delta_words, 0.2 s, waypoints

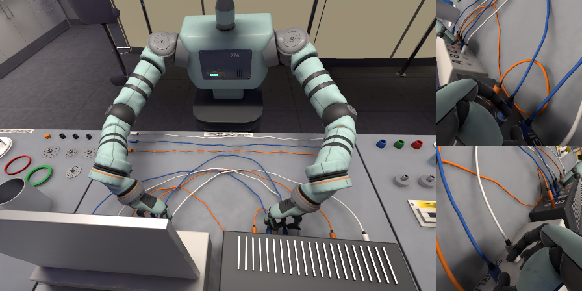R -209 576 222, -21 92 -33, 98 19 -9, 8, tips 14 25 91, 15 55 93, 5 38 53. L 137 576 200, 15 93 -34, 98 -19 -7, 9, tips 15 -25 91, 15 -56 93, 6 -38 53. Base. Camera 634, -4 75 65, 100 6 0

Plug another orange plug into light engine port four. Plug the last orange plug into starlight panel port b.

R right 0 tipaway 0 close 1t501500500i500500500m500500505 L near 1 close 1t501500500i500502499m500501505 B500500500
